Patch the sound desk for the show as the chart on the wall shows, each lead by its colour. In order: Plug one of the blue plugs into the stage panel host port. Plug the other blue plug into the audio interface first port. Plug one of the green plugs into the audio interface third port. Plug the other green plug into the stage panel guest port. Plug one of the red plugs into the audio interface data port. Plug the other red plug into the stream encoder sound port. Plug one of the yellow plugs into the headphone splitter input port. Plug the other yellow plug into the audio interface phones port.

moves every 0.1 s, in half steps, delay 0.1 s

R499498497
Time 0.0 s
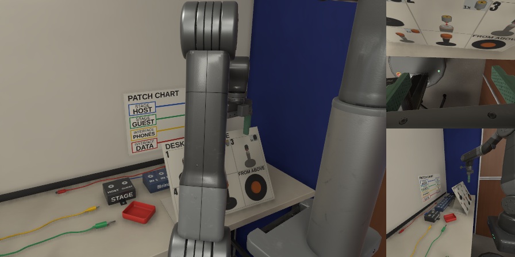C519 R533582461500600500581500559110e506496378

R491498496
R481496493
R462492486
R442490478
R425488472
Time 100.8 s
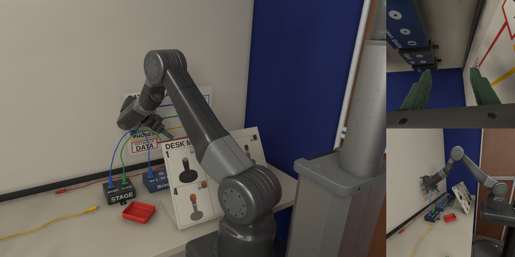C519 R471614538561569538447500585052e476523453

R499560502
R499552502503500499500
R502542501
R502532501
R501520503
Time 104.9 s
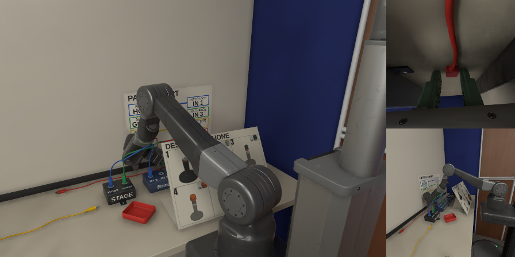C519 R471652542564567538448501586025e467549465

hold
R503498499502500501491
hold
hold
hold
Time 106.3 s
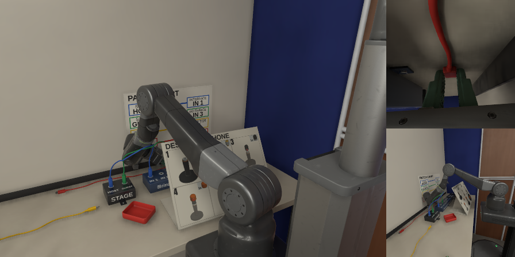C519 R471652542564567538448500586016e467549465

R503486499
R503474497499500502500
R502462494497502503500
R502454494496502505500
R504450495496500507500
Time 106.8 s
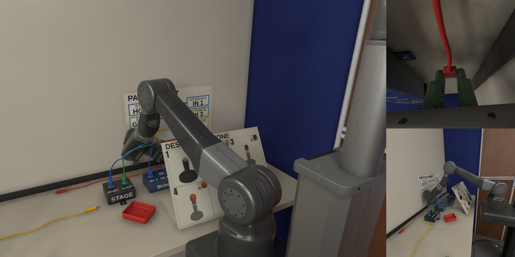C519 R471644541562569536449501586016e469542463

R506452496494500513500
R508456496489500520500
R509460497485502525500
R511462498484502528500
R513464498483502530500
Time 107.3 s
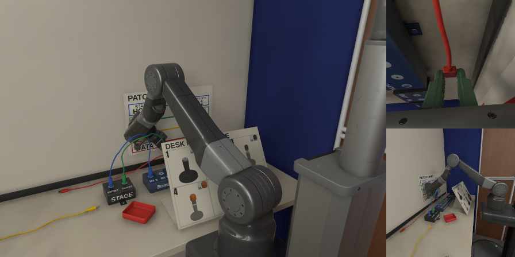C519 R473633540548583528449500586016e478529460

R513464498482502530500
R511466498482500530500
R512468496483500530500
R518474498483502530500
R525482500483502530500
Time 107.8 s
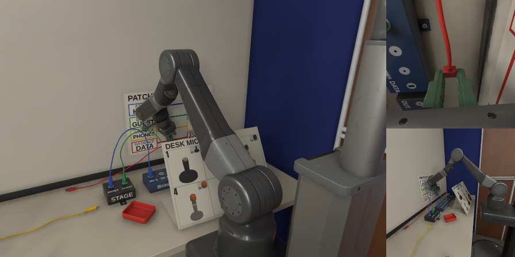C519 R476625540523597513450500587016e490519460

R532492500483500532500
R534496499483500532500
R536498499482502530500
R537498502482502530500
R538498500483500530500
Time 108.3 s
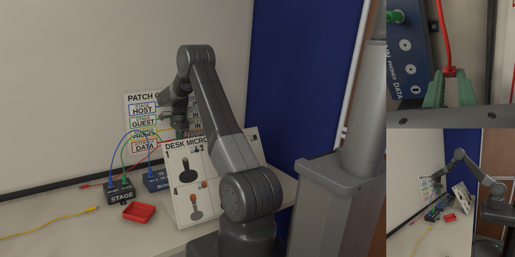C519 R485624541494600496451500587016e503518465

R538496500483500530500
R537496498483502530500
R537498498483502530500
R536502493483500530500
R538506487483500530500
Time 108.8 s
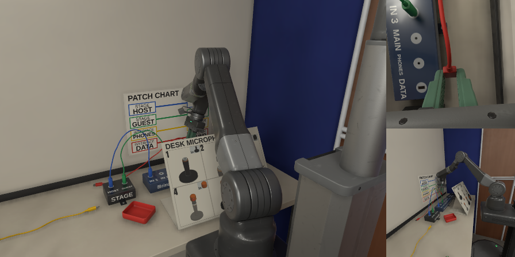C519 R495624540466592482452500587016e516521472

R539510479486500529500
R541514474487500527500
R537518470487500525500
R535520472489500521500
R529522476492500516500
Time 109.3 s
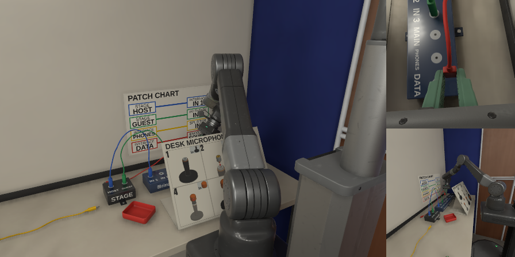C519 R506629534445578471452499588016e528526477

R523524480494500513500
R513522485
R506518489
R503512492
R502508494500500500500
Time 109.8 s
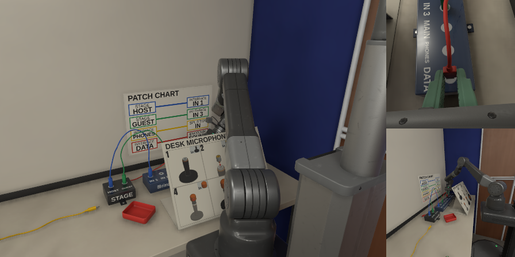C519 R509635531441574469452499588016e532529480

hold
hold
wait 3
R497498497
hold
hold
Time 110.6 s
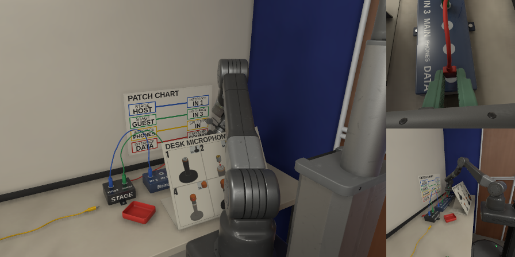C519 R509635531441574469452499588016e532529480

hold
R497502495
R497506495
R497506495
R499506497
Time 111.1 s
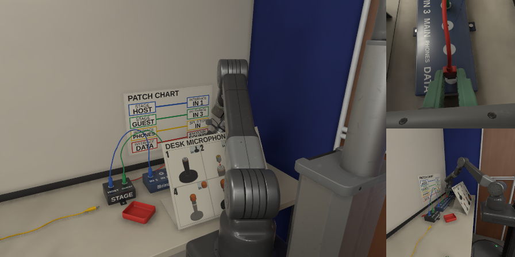C519 R509637531441574469452499588016e532530480

R499506497
R499504497
R499502496
R499502496
R501504498
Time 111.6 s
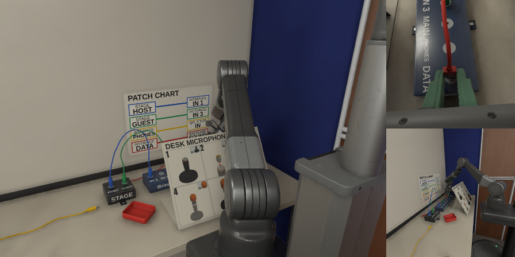C519 R509638531441574469452499588016e532531481

hold
R501504498
R501504498500500500500
hold
hold
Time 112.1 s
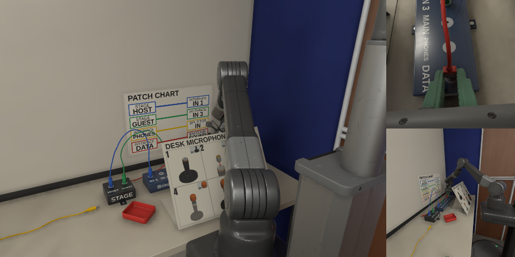C519 R509639531440574468452499588016e532532481

R499502497
R498502499
hold
R499504497
R499506497
R499508497
R499508497
